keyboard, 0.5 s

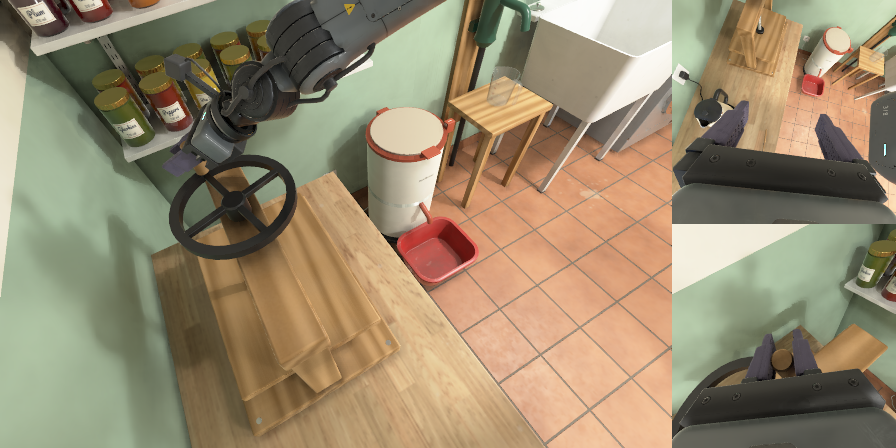R -292 343 388, -86 52 3, 4 0 100, 26. L 288 110 -145, -29 77 57, 84 -7 53, 94. Camera 1636, -8 81 57, 100 10 0

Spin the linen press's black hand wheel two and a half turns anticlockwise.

R> a11 f1 s106 q4 x2 L> s1
